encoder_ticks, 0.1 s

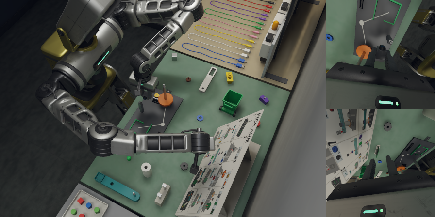R joints 102 18 -114 54 -46 81 -92, 547 -94 173, -19 33 -93, -86 -50 0, 31. L joints 104 22 -104 134 -87 74 26, 247 45 134, 0 -1 -100, -100 -9 0, 25. Torso joints 400. Base. Camera 739 -546 1231, -31 43 -85, 88 48 -7
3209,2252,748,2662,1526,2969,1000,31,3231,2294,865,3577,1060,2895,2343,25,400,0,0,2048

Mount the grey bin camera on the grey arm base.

3209,2251,748,2660,1526,2969,1000,31,3220,2253,865,3606,1038,2888,2368,15,400,0,0,2048
